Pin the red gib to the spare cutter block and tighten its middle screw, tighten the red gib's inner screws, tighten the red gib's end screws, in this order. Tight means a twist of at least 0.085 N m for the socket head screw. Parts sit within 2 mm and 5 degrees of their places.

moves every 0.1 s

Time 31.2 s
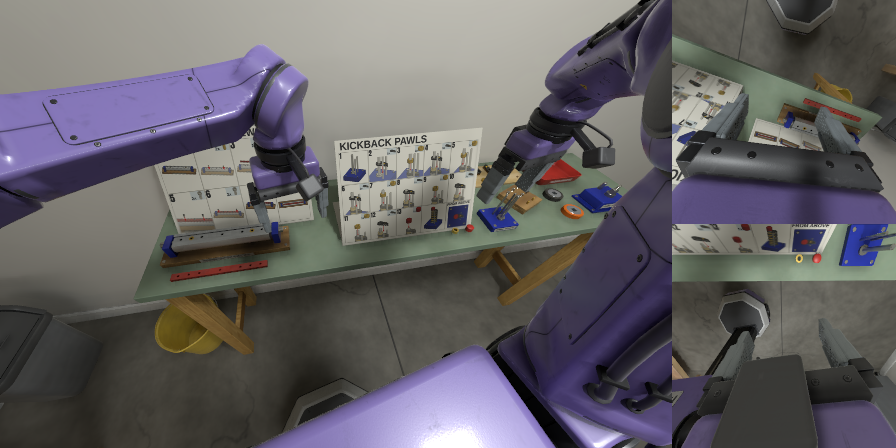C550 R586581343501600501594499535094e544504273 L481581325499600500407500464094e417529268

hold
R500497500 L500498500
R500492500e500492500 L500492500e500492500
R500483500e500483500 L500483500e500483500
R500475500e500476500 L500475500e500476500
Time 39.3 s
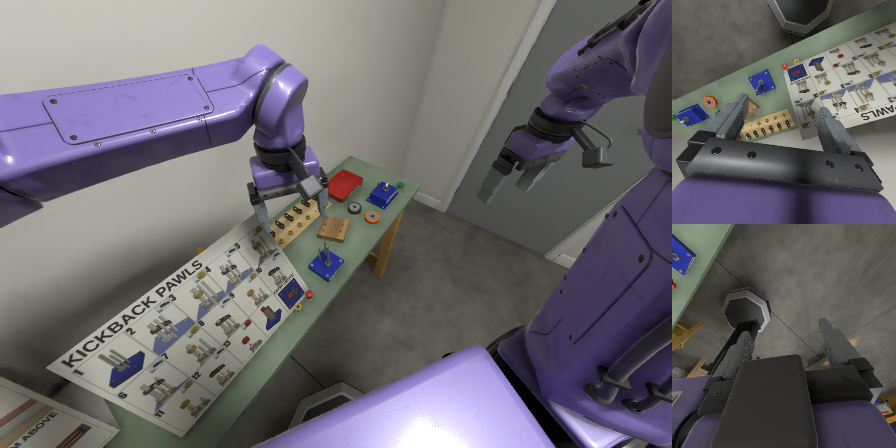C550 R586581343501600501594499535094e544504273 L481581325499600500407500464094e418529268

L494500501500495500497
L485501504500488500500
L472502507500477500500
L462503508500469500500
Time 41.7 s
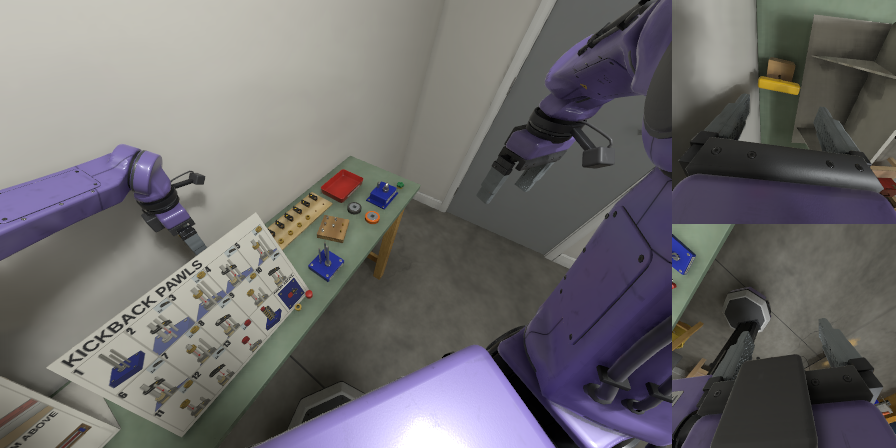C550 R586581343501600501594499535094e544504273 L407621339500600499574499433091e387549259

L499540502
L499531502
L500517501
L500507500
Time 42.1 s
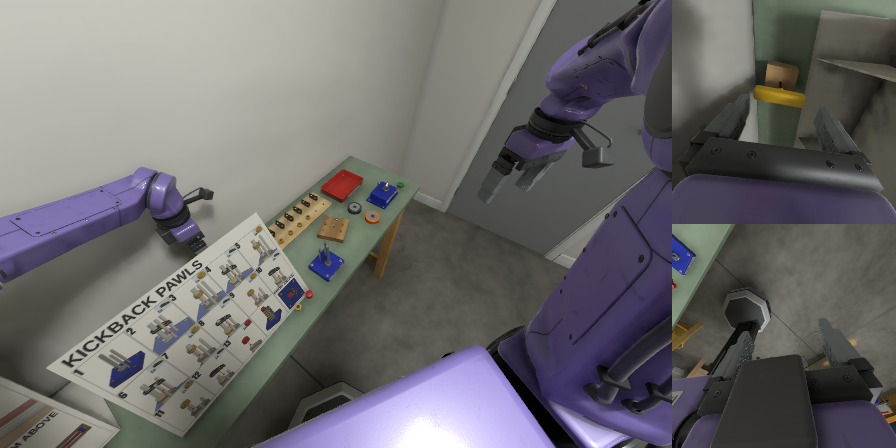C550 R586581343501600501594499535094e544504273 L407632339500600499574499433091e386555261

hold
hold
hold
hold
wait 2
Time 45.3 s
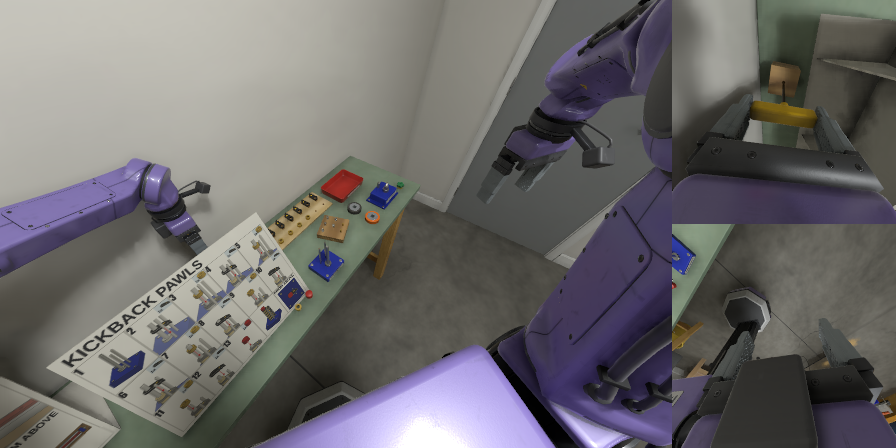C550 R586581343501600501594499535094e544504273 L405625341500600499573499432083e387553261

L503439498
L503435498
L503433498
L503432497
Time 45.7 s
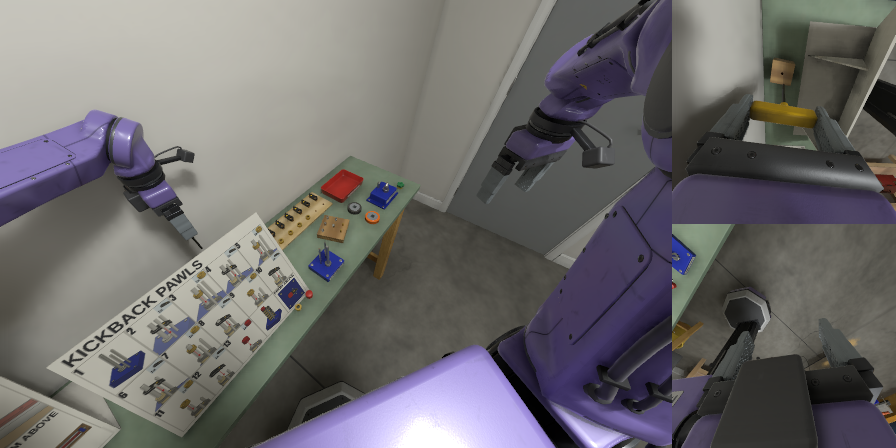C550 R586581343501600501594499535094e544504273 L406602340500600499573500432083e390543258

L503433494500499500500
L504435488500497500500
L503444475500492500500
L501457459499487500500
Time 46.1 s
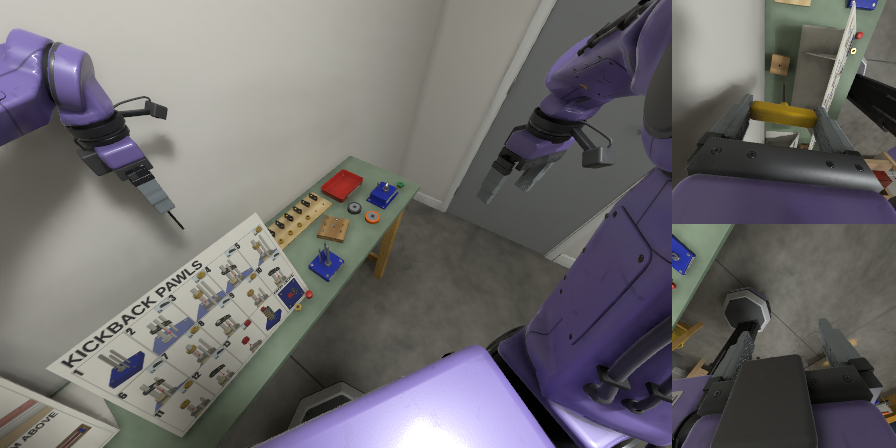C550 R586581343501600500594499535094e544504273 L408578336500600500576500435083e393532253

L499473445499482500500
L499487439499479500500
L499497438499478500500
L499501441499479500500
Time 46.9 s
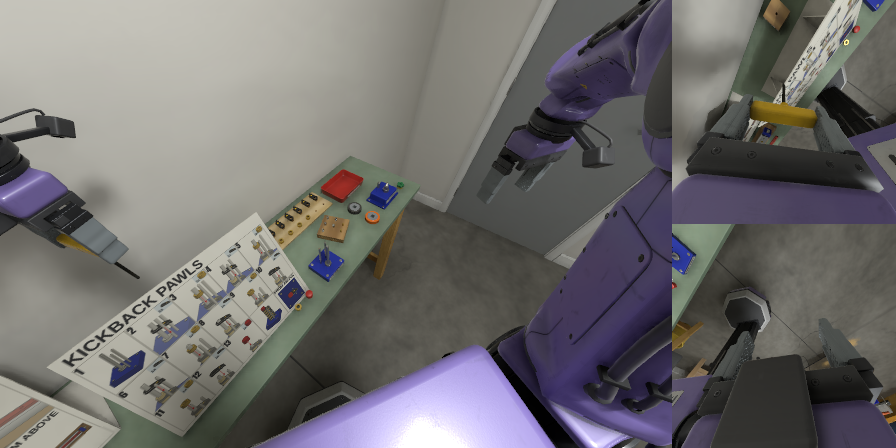C550 R586581343501600501594499535094e544504274 L408571300500600500596500472083e380533223

hold
hold
hold
hold
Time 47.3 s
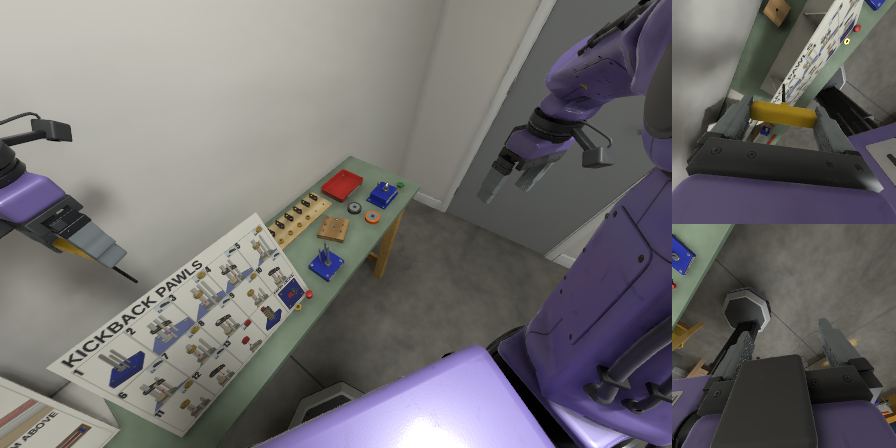C550 R586581343501600501594499535094e544504273 L408571298500600500597500474083e380533222

R500501500
R497504501498498499500
R493510504495495498500e503502509
R487518508492491497500e506503515
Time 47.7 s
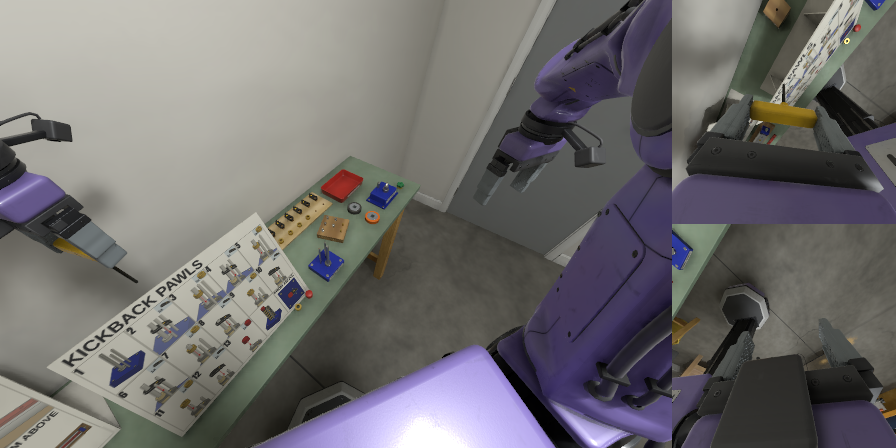C550 R584583344502600497592499539094e544504275 L408571298500600500597500474083e380533222

R481526512489487496500e509505522
R475534515486483494500e509507529
R469539517485480494500e511510534
R462543518486477494500e512513537
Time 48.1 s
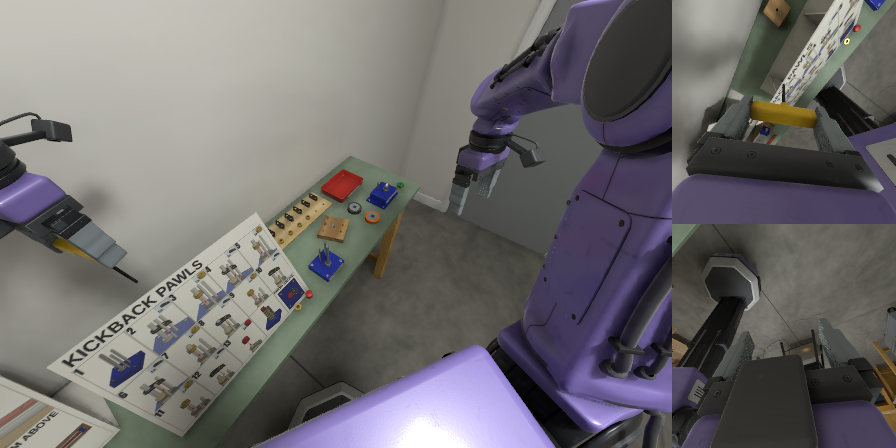C550 R574596350512597480581502559094e547507285 L408571298500600500597500474083e380534222

R455545519488475496500e514517538
R448546520490473497500e516521539
R442545520493473500500e517524539
R438541521497474503500e519526538
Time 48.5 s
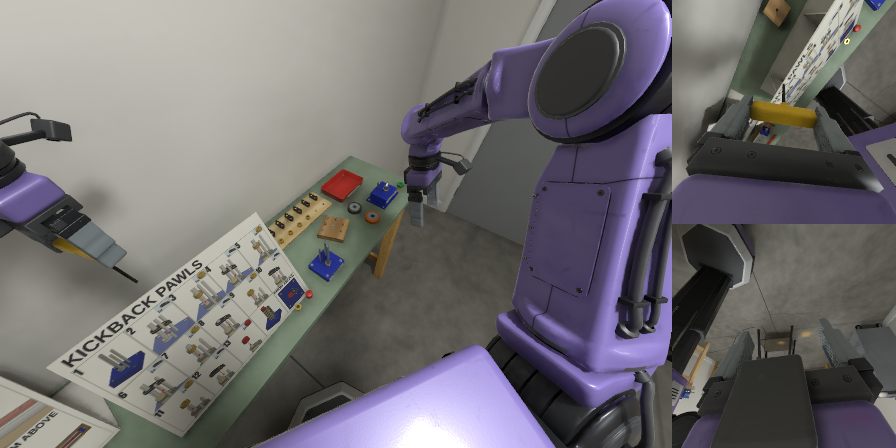C550 R555613357524594474557508582094e553514300 L408571298500600500597500474083e380534222

R435534521501476506500e520528535
R435526522504480508500e521529531
R437518523507483511500e521529528
R442510524508487512500e521529524
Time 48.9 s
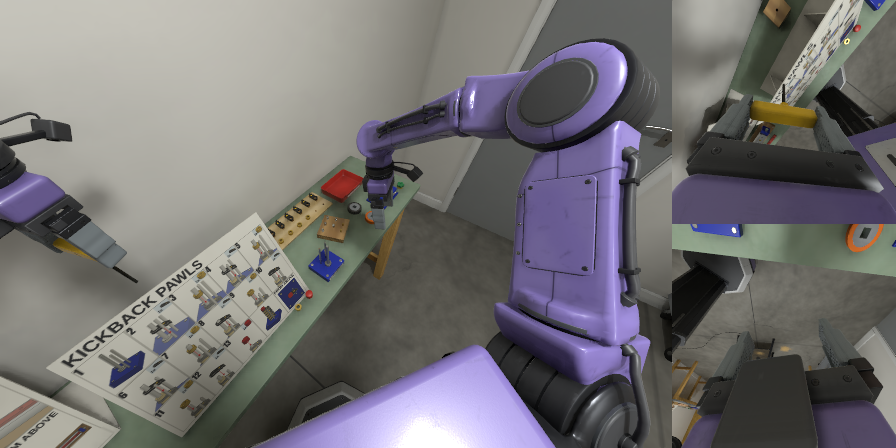C550 R533622364521596482535509593094e559525312 L408571298500600500597500474083e380534222

R449503524509491513500e520527520
R458497523510495512500e519524515
R467494522509498511500e517521511
R475492519508499510500e515518509
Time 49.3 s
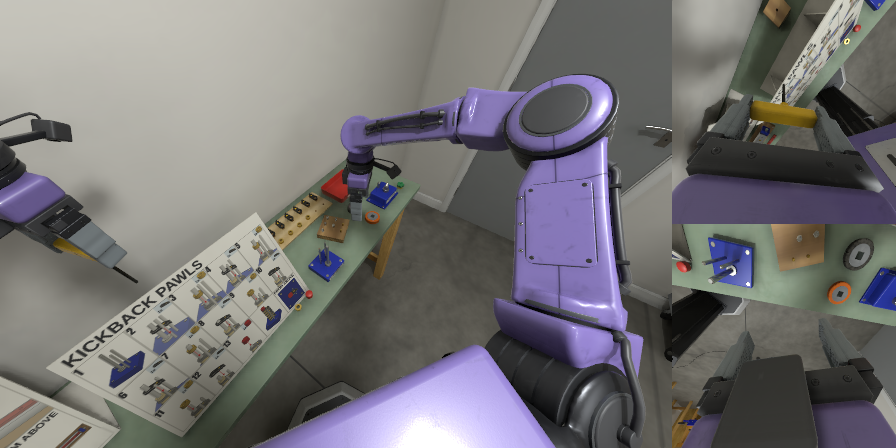C550 R516622373508600495526503597094e566534319 L408571298500600500597500474083e380534222

R483493515506500508500e512513506
R490494511505500505500e508508503
hold
R499499502501500501500
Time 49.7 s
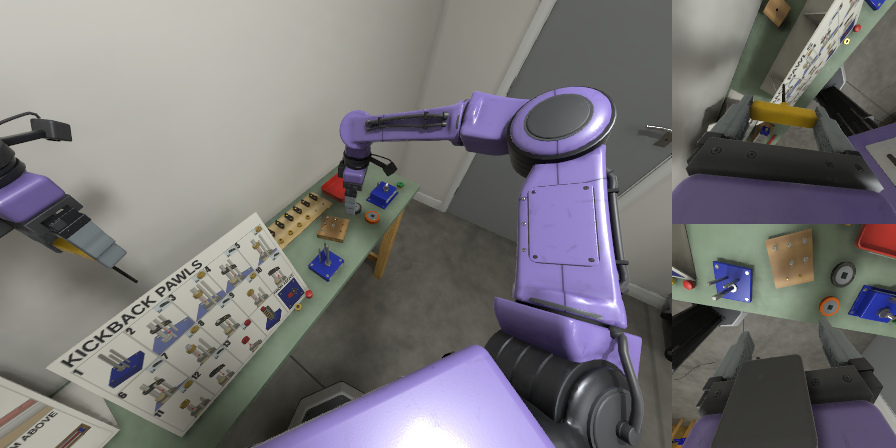C550 R512619377500600501526499597094e569538320 L408571298500600500597500474083e380533222

hold
hold
R497508502500503500460
R493517505500505500460
R488532510500510500460
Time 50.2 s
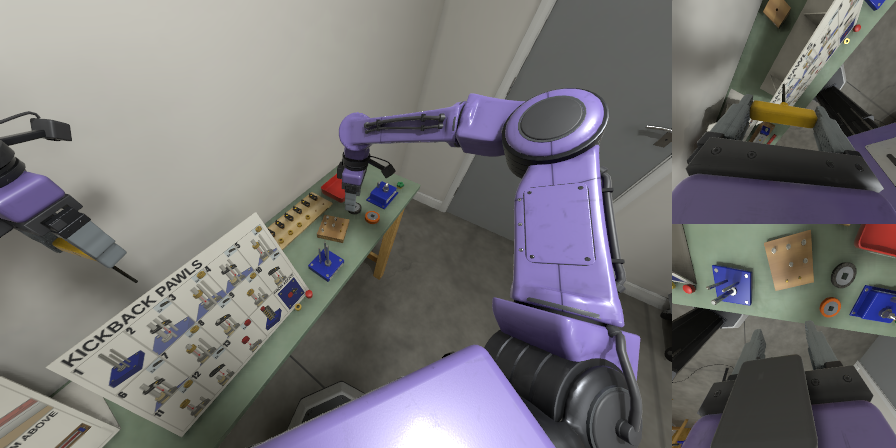C550 R511622378500600501529499596054e567539322 L408571298500600500597500474083e380533222

R483543513500513500466
R481552514500514500500
R481555512500513500500
R486556510501510500500e477536513
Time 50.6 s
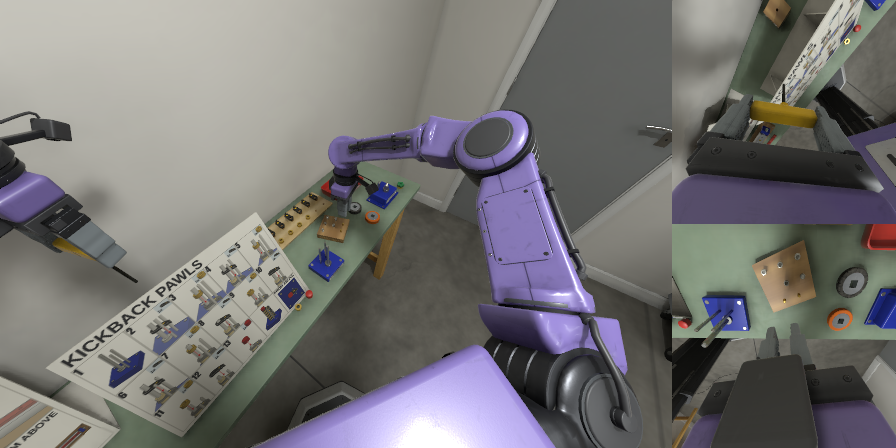C550 R504640383501600500544500590020e556549327 L408571298500600500597500474083e380533222

R491553507501507501500e483534510
R496544504501504501500e489528507
R499532501
R499517500
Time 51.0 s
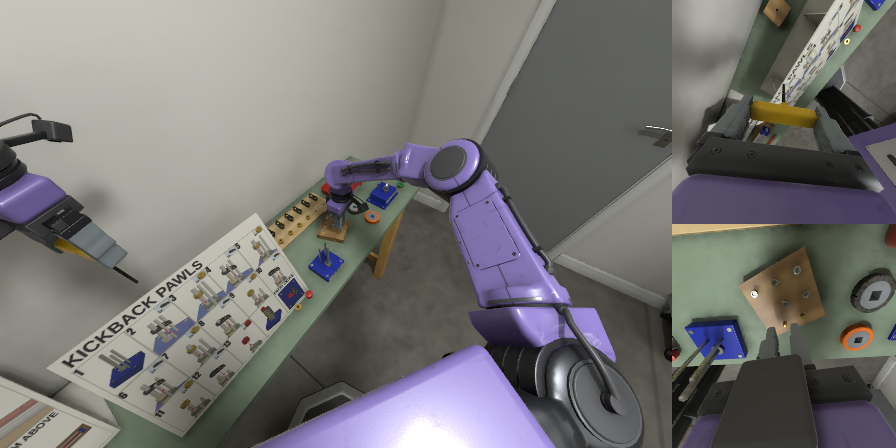C550 R502657385500600500550500586020e550560330 L408571298500600500597500474083e380534222

hold
R500501500
hold
hold
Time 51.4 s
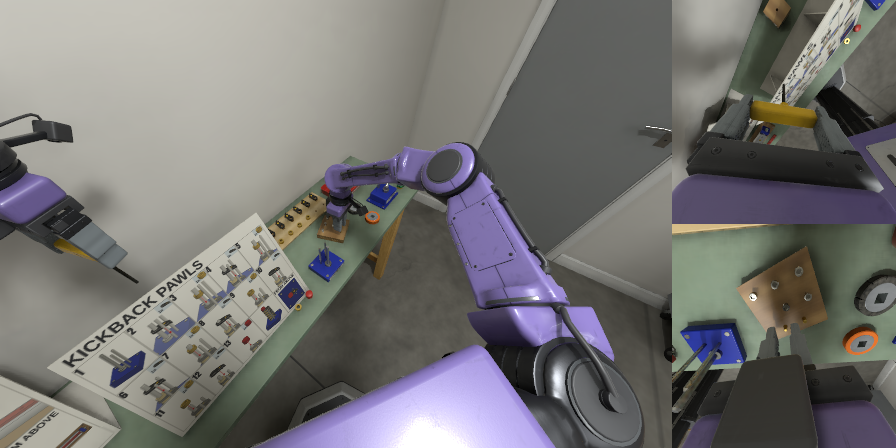C550 R502659385500600501550499587020e550561330 L408571298500600500597500474083e380534222

hold
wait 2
R500502500
R500505500
R501509500
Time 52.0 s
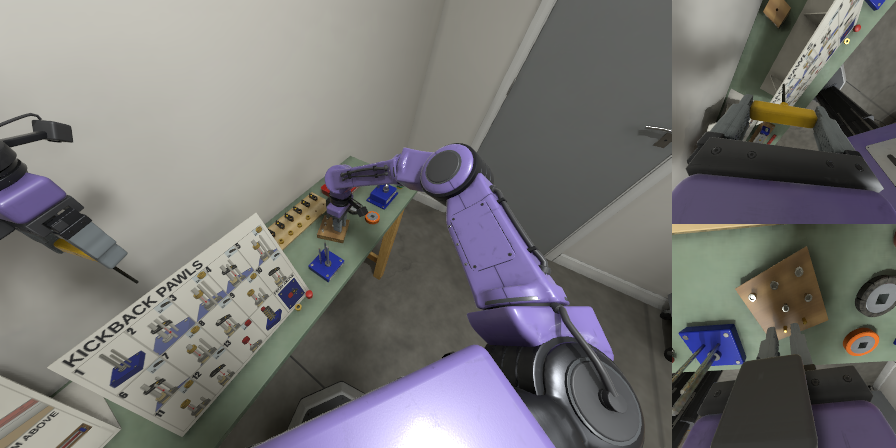C550 R502660385500600501550499587020e550562330 L408571298500600500597500474083e380534222

R501510500
R501510500
R500508500
hold
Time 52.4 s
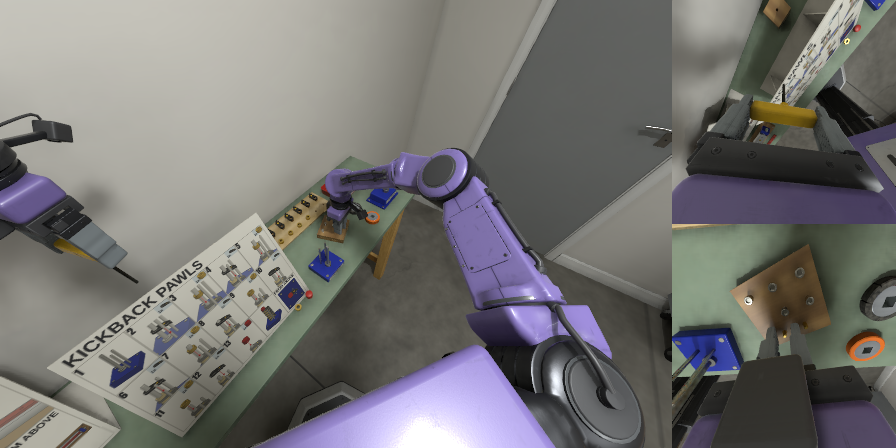C550 R502664385500600501550499587020e549564330 L408571298500600500597500474083e380534222

hold
R500500500
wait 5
R500499500
hold
hold
R500499500500500500480
hold
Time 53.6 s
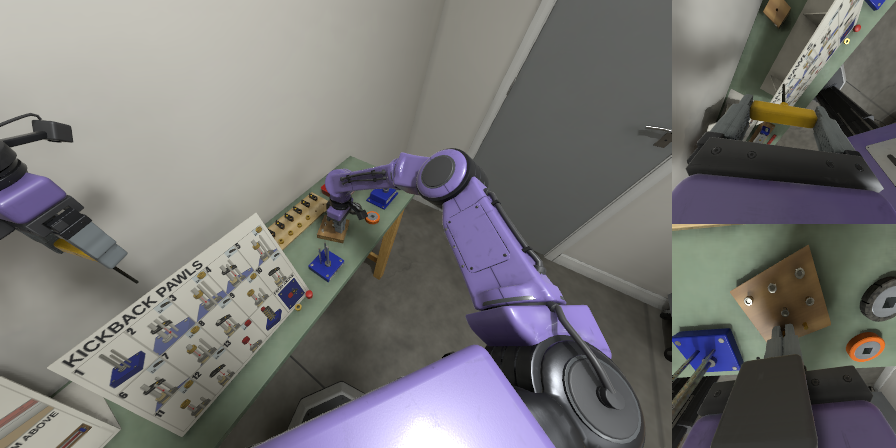C550 R502663385500600501550499587005e549564330 L408571298500600500597500474083e380534222

hold
hold
R500498499
R500491499
R501481499
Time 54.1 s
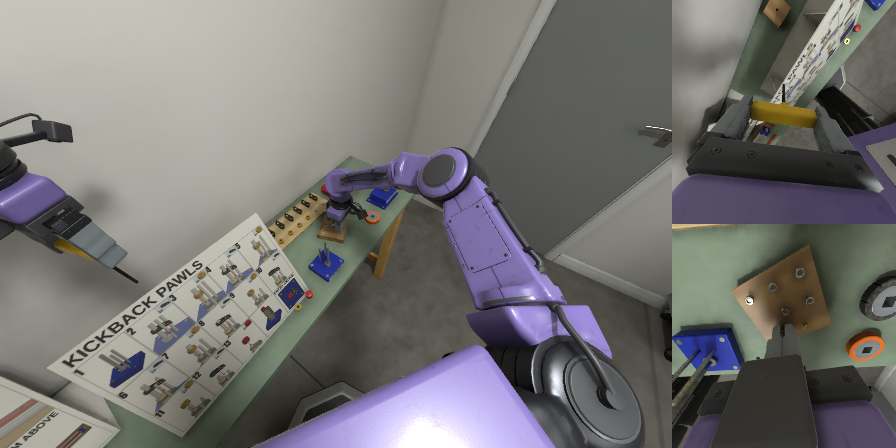C550 R502663385500600501550499587005e549563330 L408571298500600500597500474083e380534222

R505466497500499500500
R511458492500498500500
R522460483500496500500e533465490
R534469474499494499500e542468487
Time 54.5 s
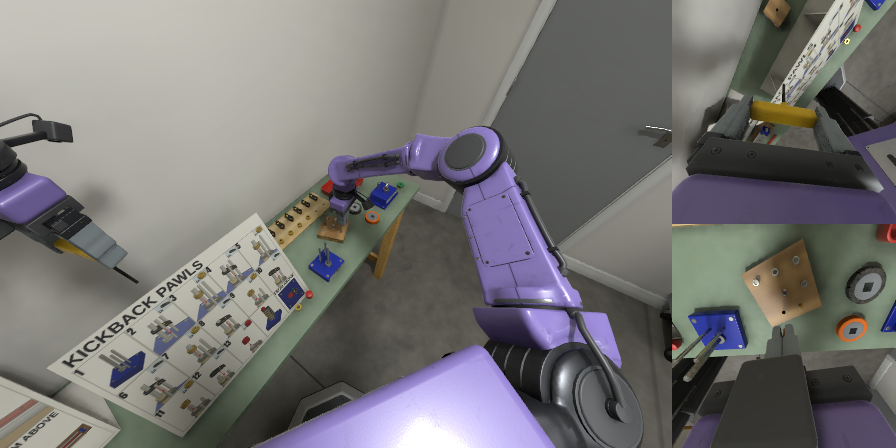C550 R506649382500600502548499588005e556552328 L408571298500600500597500474083e380534222

R541480463499490499500e549471484
R539487454499487499500
R522489446499483500500
R503486443499480500500
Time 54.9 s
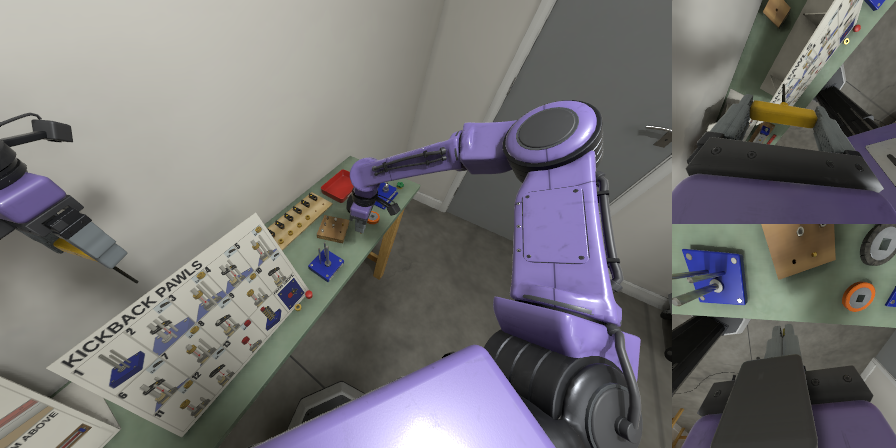C550 R518643366500600502534498594005e573541321 L408571298500600500597500474083e379534222

R486482443499479499500e512481485
R477480444499479499500
R473479445499479499500
R472478445499478500500
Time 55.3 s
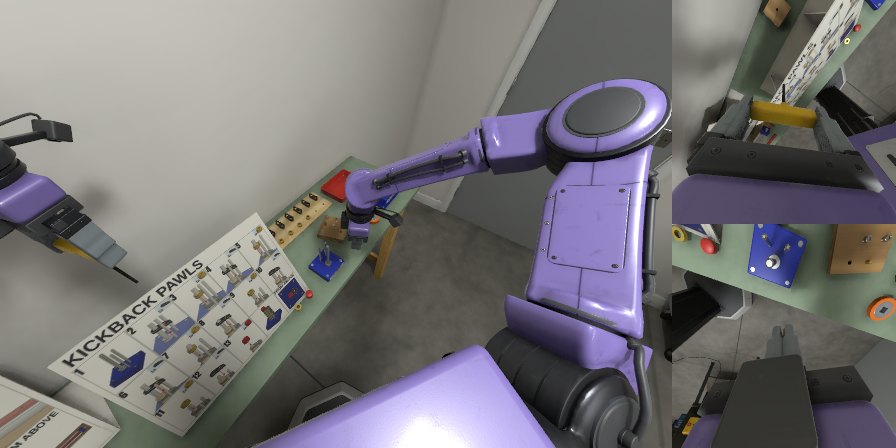C550 R512635346500600502508498600005e576534316 L408571298500600500597500474083e380534222

R471478445499478500500
R471477445499479500500e489485492
R473479447499480500500
R476481451499481500500
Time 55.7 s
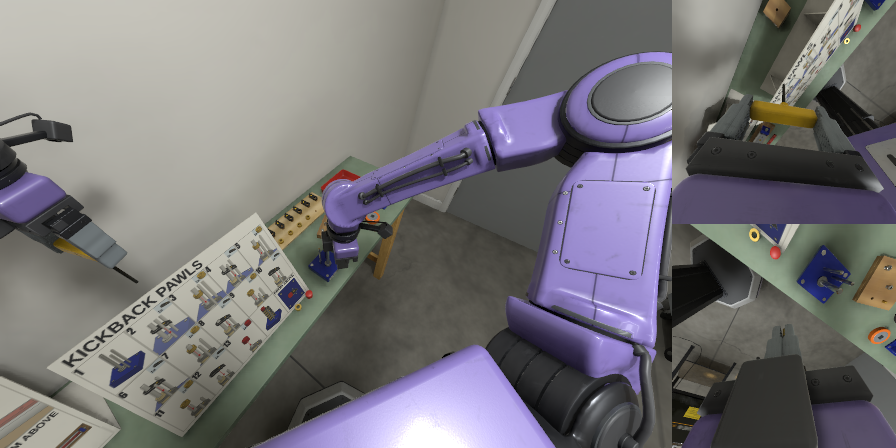C550 R501627325500600501481499598005e572527312 L408571298500600500597500474083e380534222

R481486461499484500500
R486489472499489500500
R493494485499494500500
R497498494
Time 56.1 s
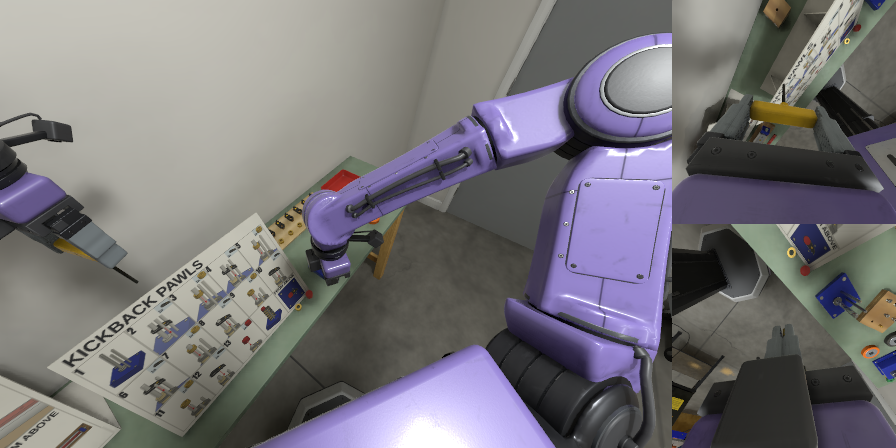C550 R496623314500600501465499594005e568524310 L408571298500600500597500474083e380534222

hold
hold
hold
hold
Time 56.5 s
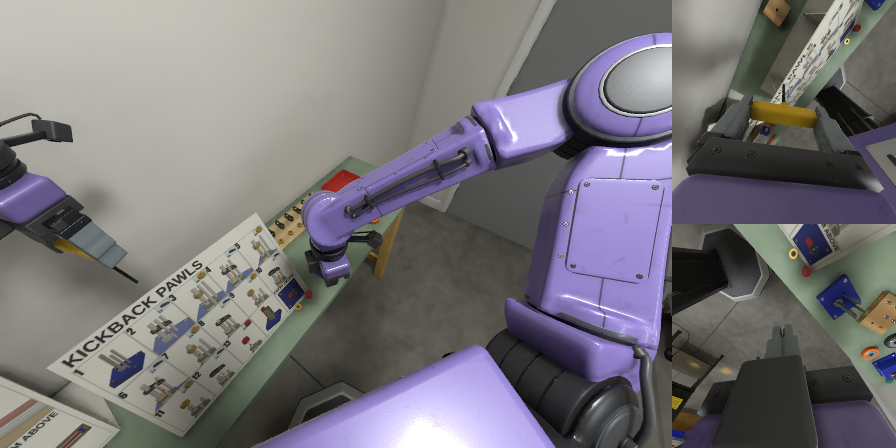C550 R495623313500600500465500594005e567524310 L408571298500600500597500474083e380534222

B500500504
B500500511
B500500520
B500500528
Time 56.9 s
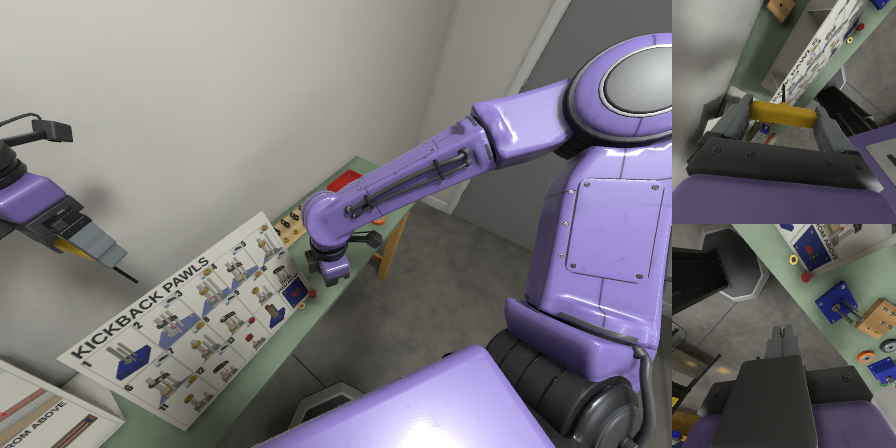C550 R495623313500600500465500594005e568524310 L408571298500600500597500474083e379534223

L498500499 B500500535
B500500542
R499499500 L499500499500499500500 B499500549
L500499499 B499500556
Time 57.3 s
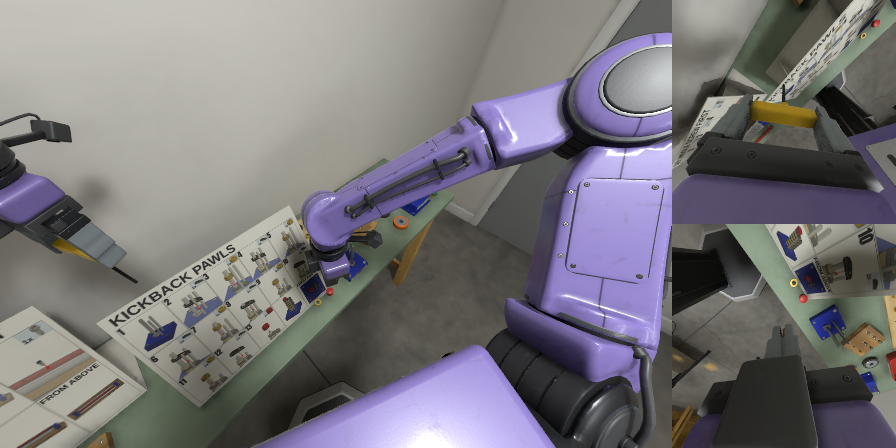C550 R495623313500600500465500594005e569524309 L408571298500600500597500475083e380534224

B499500562
R499500499 B500500567
L499500499 B500500572
B499500576
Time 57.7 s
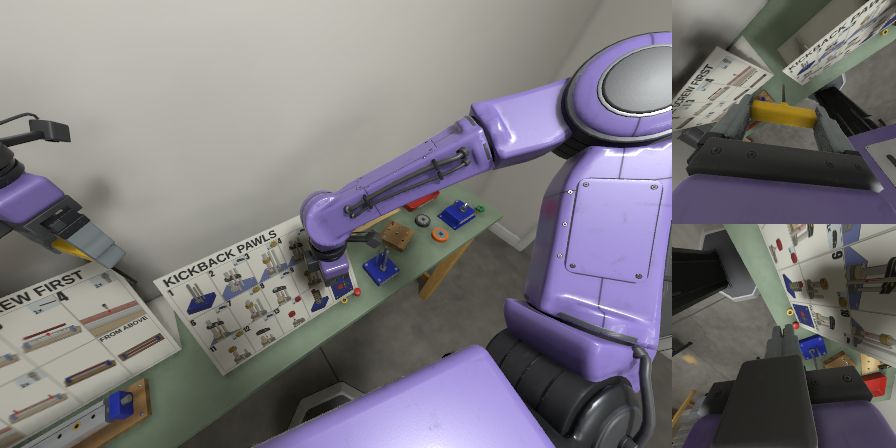C550 R495623313500600500465500594005e567524310 L408571298500600500597500475083e380534221

B499500579
B499500582
B499500584
L500500499 B499500585
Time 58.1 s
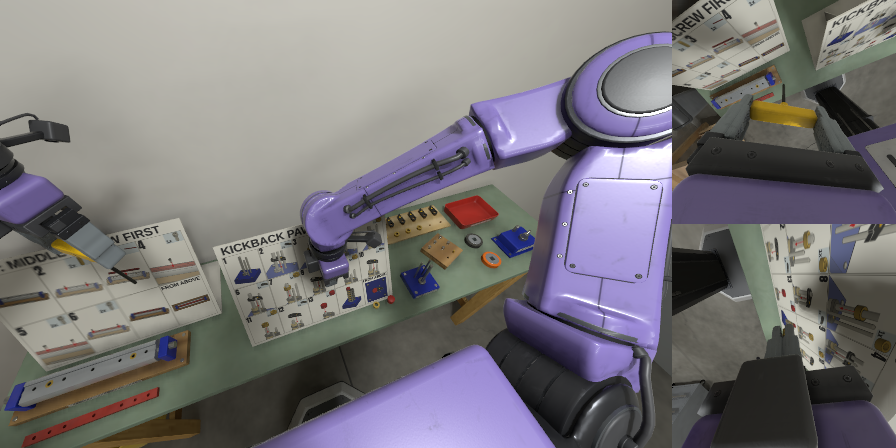C550 R495623313500600500465500594005e570524308 L408571298500600500597500475083e380534225

B499500585
B499501585
B499501584
B499501582
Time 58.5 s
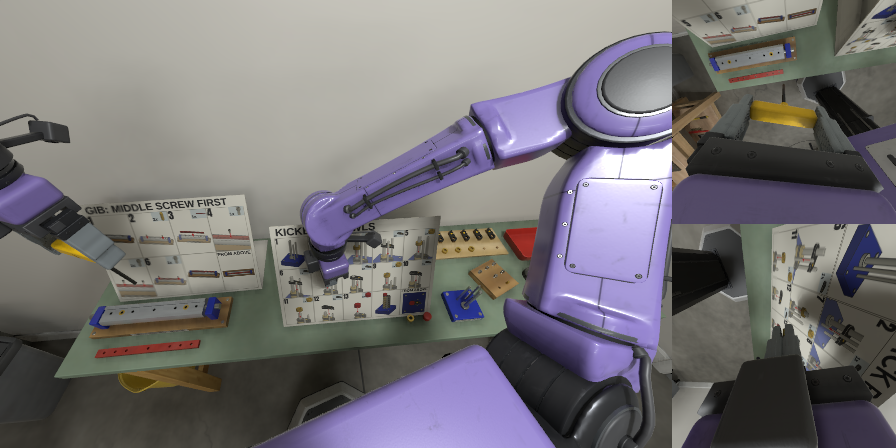C550 R495623313500600500465500594005e570524308 L408571298500600500597500475083e380534225

B499501579
B499501575
B499501571
B499501566
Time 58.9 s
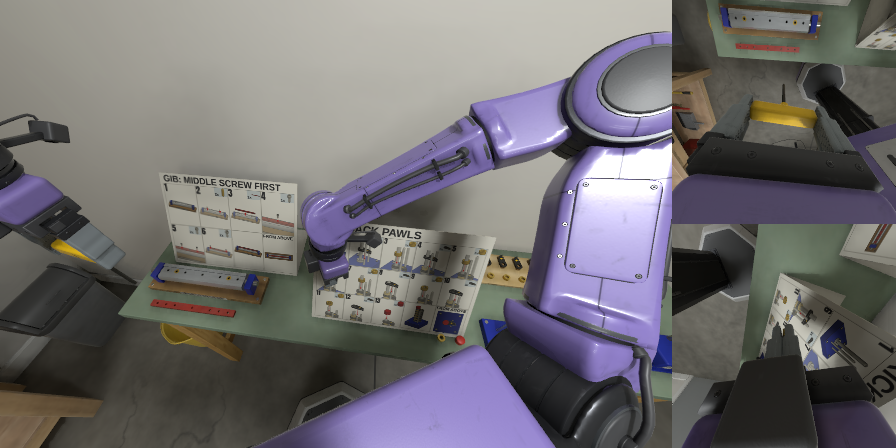C550 R495623313500600500465500594005e569524309 L408571298500600500597500475083e380534224

L501499500 B499501561
B499501555
R501500500 B499501548
B499501541
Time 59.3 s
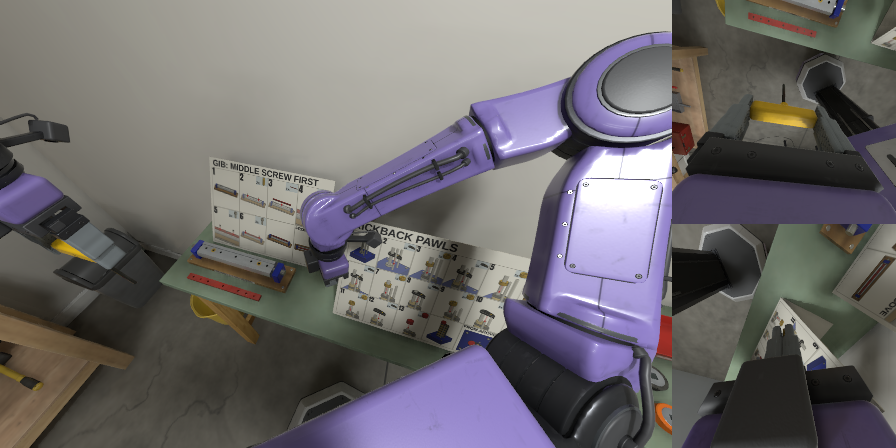C550 R495623314500600500465500594005e569524310 L408571298500600500597500475083e380534223

L501500501 B499501534
B499501526
R501500500 B499501518
R502500500 L502499501 B499501510
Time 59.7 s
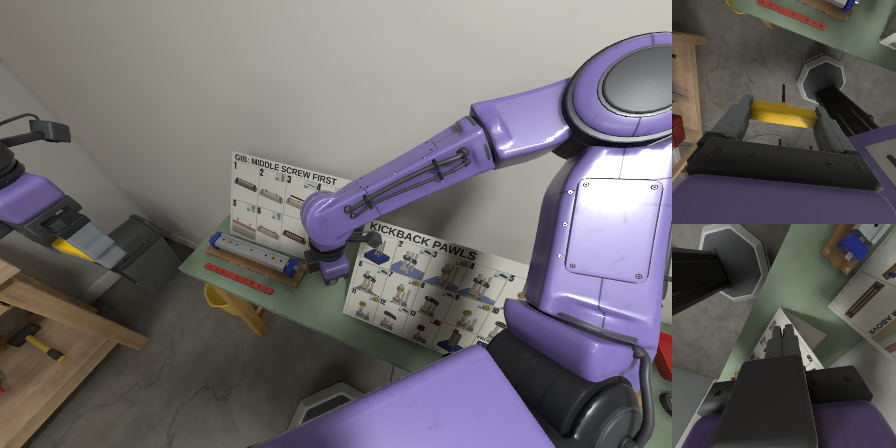C550 R495623314500600500465500594005e568524310 L408571298500600500597500475083e380534222

hold
hold
L501500500
hold
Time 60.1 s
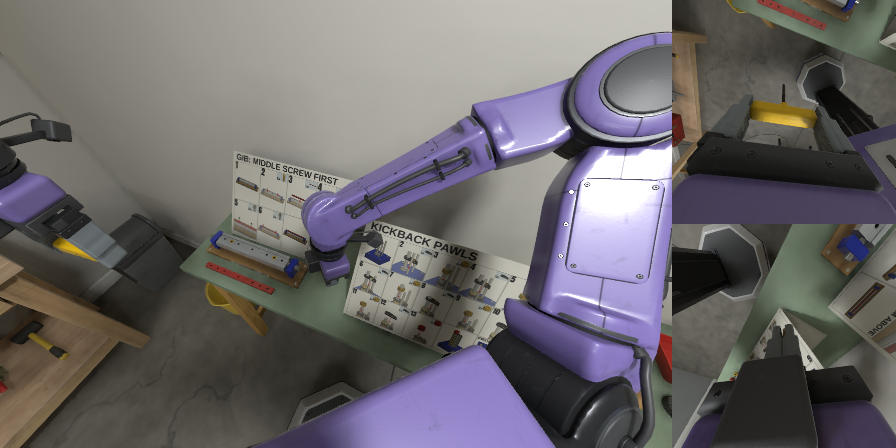C550 R495623313500600500465499594005e567524310 L408571298500600500597500475083e380533222

hold
hold
B500500500
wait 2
R493503505500497500500
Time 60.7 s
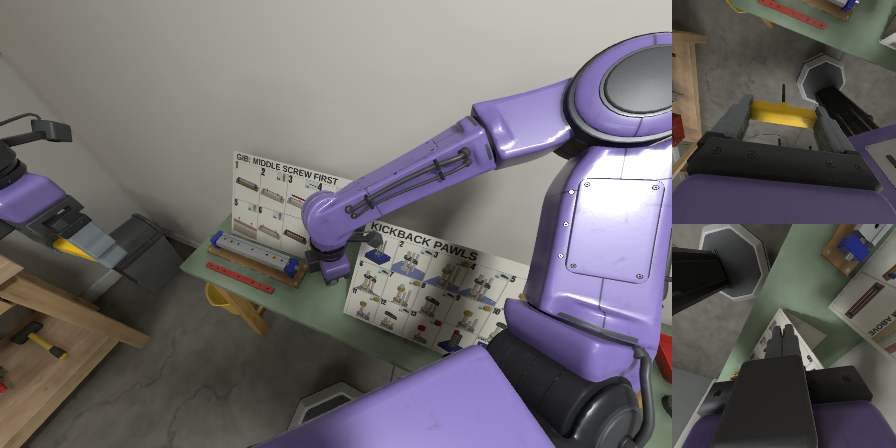C550 R495623314500600500465499594005e567524310 L408571298500600500597500475083e380534222

R485506511500493500500
R473511520500486500500
R464516528500481500500
R457520533500478501500
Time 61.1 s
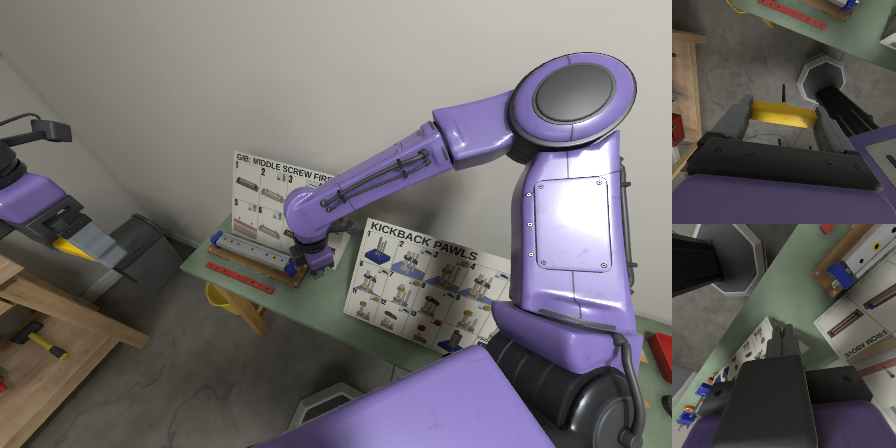C550 R485627321501600500448501585005e559529316 L408571298500600500597500475083e380534222

R454521536500476501500e462535523
R453520537501475501500e463538520
R454519537501475501500
R453519536501476501500
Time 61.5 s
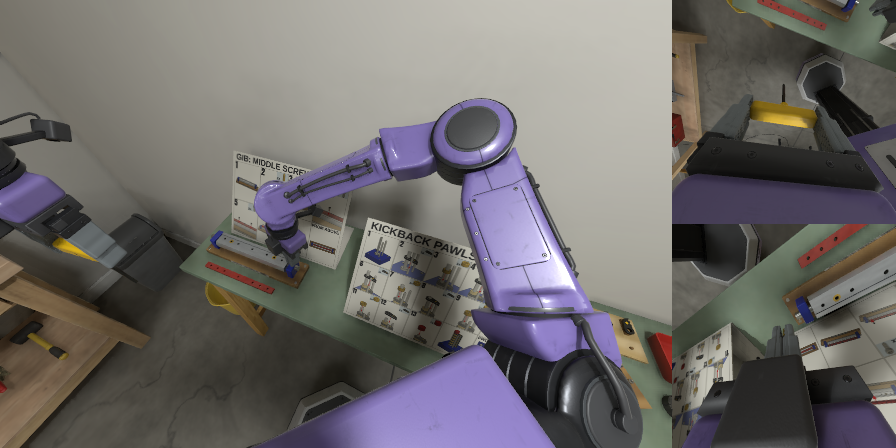C550 R467635334501600499424501565005e544542323 L408571298500600500597500475083e380533222

R453518535501476501500
R455517532501477501500
R462516529501480501500
R474517520501487502500
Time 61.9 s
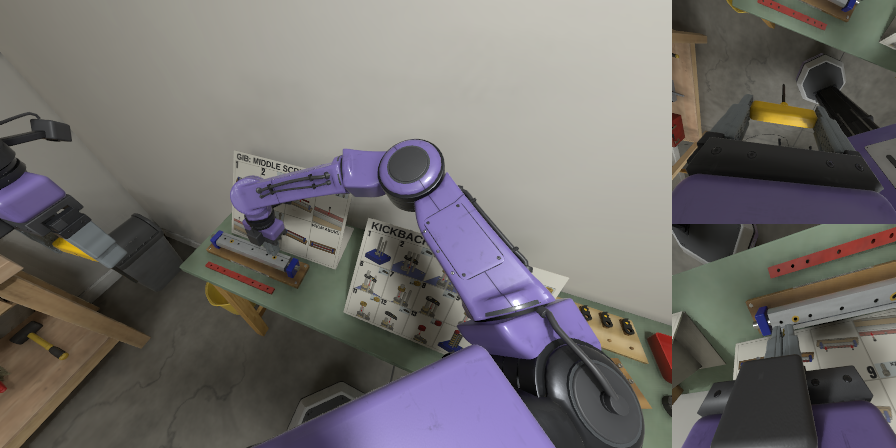C550 R453640345501600499410501544005e529557324 L408571298500600500597500475083e380533222

R486516511501493501500
R495511504501497501500
hold
R500501500
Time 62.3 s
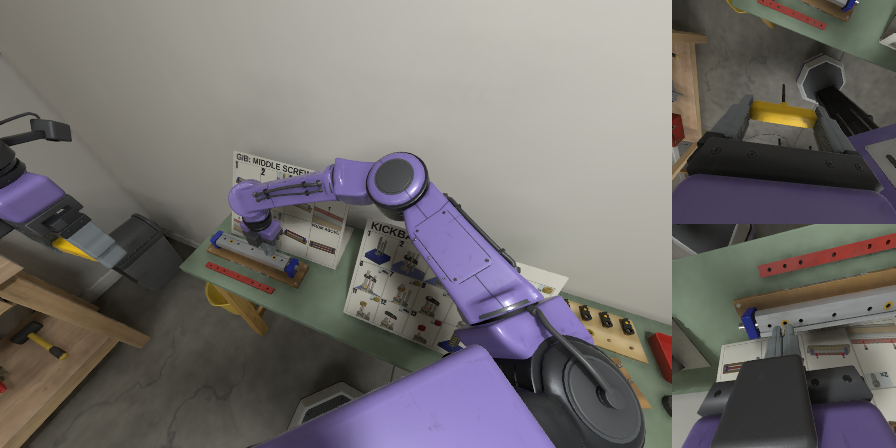C550 R449645347499600500407500538005e525562324 L408571298500600500597500475083e380533222

R500500500
hold
hold
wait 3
R500504500
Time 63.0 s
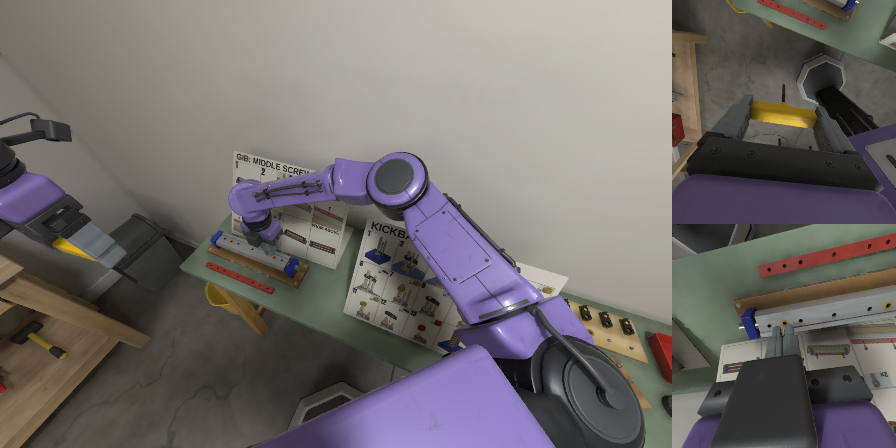C550 R449645348500600500407500538005e525562324 L408571298500600500597500475083e380533222

R500508500e500509502
R500511500e500508501
R500510500e499508501
R500508500
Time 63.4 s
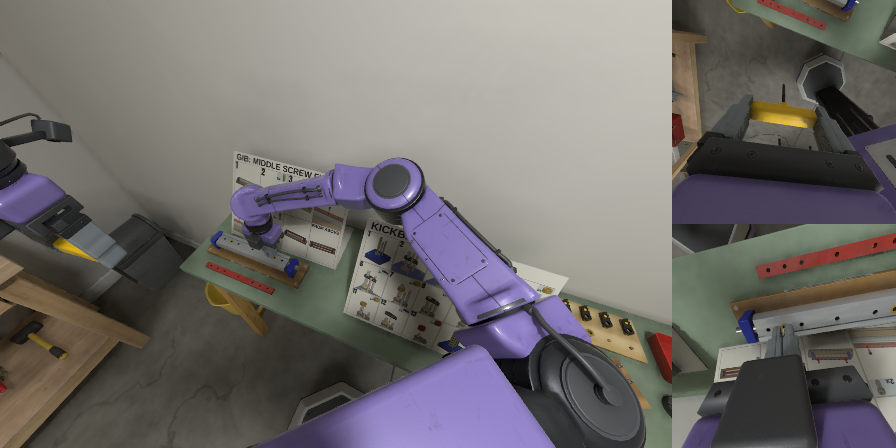C550 R449649347500600499407500538005e525564324 L408571298500600500597500475083e380533222

R500506500
R500504501
R500505500
R500504500
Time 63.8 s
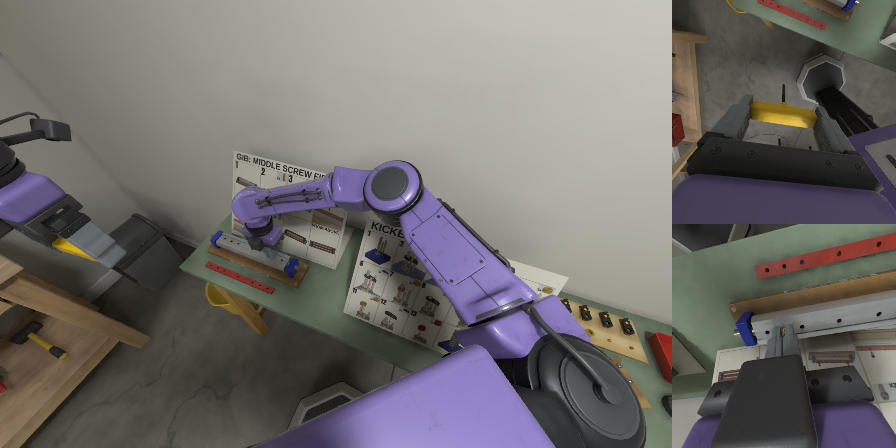C550 R449651348500600500407500538005e524566324 L408571298500600500597500475083e380533222

R500504500
R500503500
hold
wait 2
R500502500
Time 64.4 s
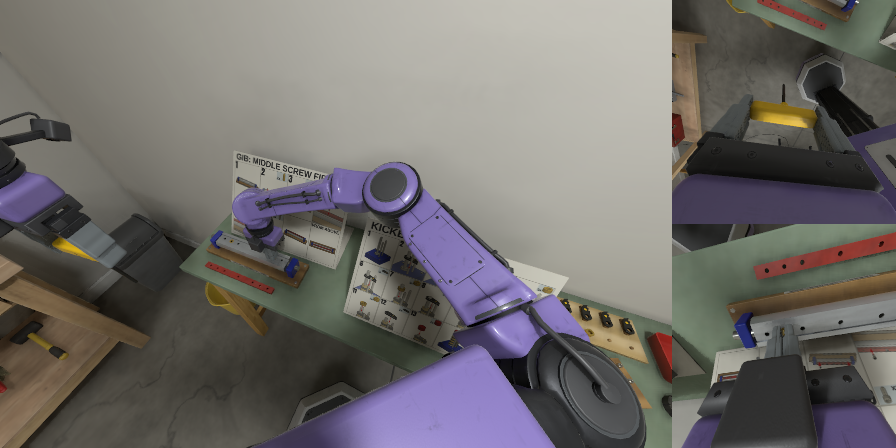C550 R449652348500600500407500538005e524566324 L408571298500600500597500475083e380533222

R500504499
R500505499
R500504499
hold
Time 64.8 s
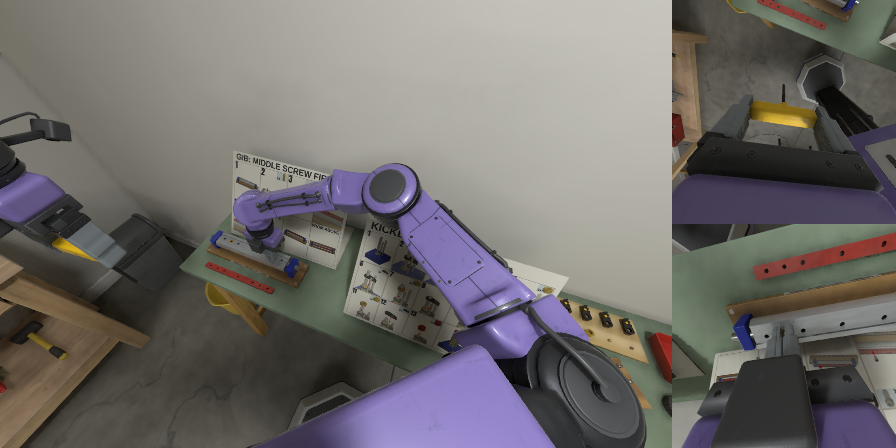C550 R449653347500600500407500538005e524567324 L408571298500600500597500475083e380533222

hold
R500502499500500500515
hold
R500501500
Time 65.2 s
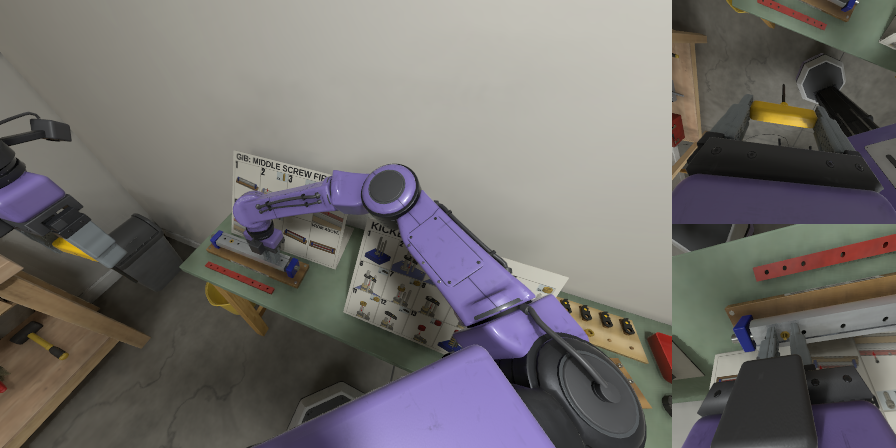C550 R449654347500600500407500538020e524567324 L408571298500600500597500475083e380533222

hold
R500495500
R500488500
R505477501500505500500
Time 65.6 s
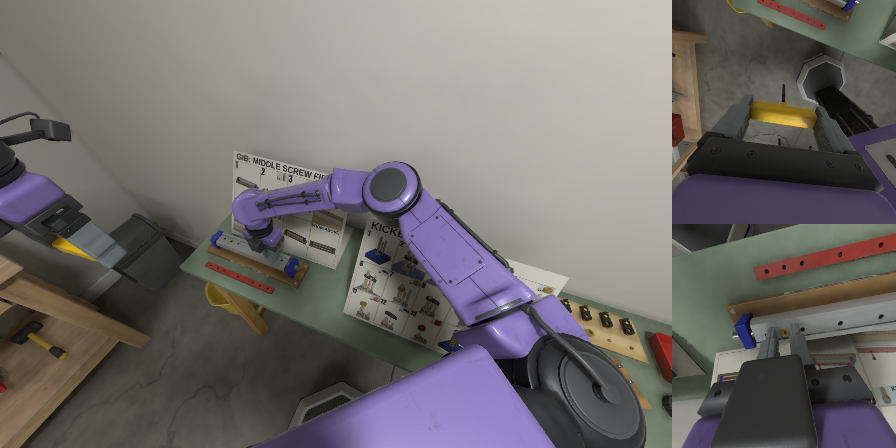C550 R449651347500600500408500538020e524566324 L408571298500600500597500475083e380533222

R514468503500513500500
R524465506500523500500
R533469509500531500500e530469504
R538473510500537500500e533470503
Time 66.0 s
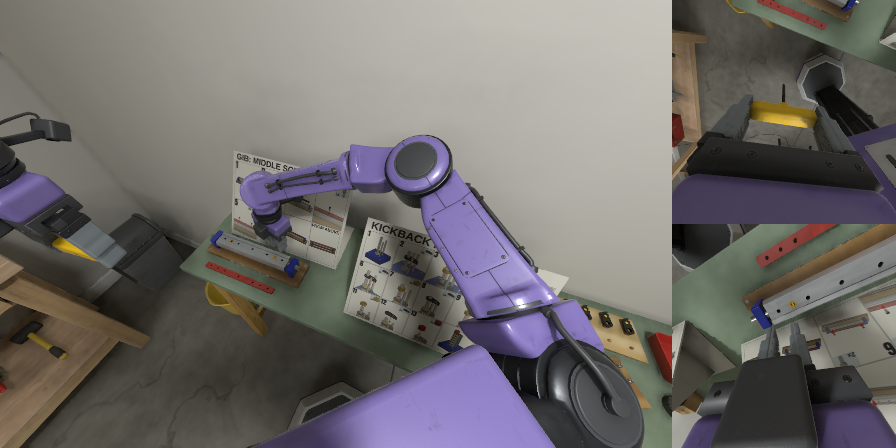C550 R458639350499600501423499564020e532555325 L408571298500600500597500475083e380533222

R539475510499539500500
R539476510499540500500
R539477511499540499500
R538477511499539499500
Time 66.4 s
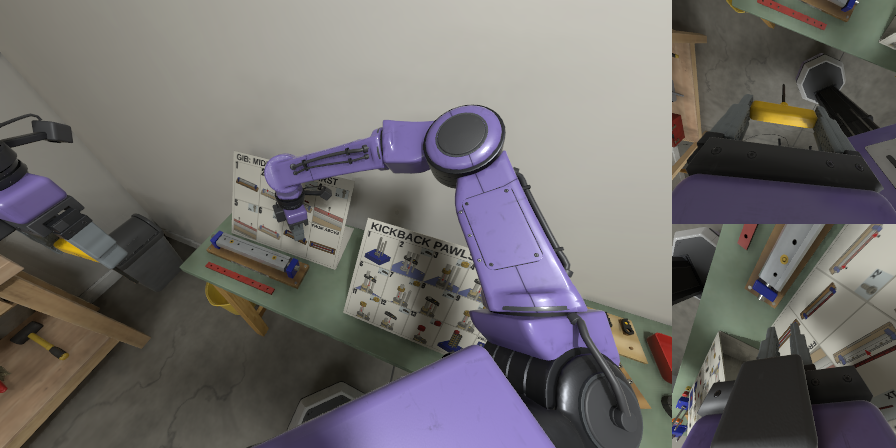C550 R473630355499600501465499594020e543545324 L408571298500600500597500475083e380534222

R536478509500537499500e525477492
R531482507500532499500
R523486505500524499500
R514491504499515500500
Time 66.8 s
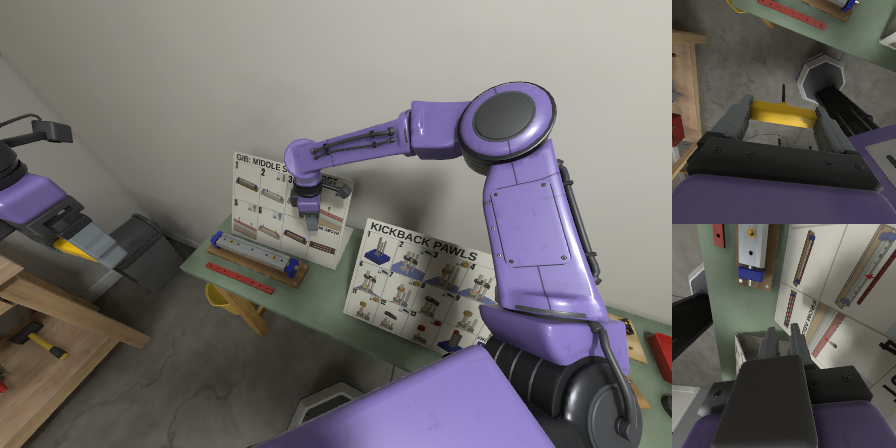C550 R483624357500600501502499600020e551537321 L408571298500600500597500475083e379534222

hold
R502499501
R501500500500500499500
R501500500
